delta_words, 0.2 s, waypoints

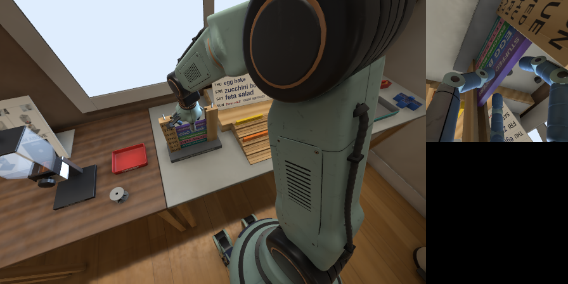R -94 511 448, -7 97 23, -34 -24 91, 49, tips 0 -12 146, 37 21 147, -37 22 147. Base. Camera 692, 0 82 57, 100 0 0

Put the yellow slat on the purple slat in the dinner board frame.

R right 40 up 20 near 40 tipnear 1t500499501i500500500m499500500 B500500500
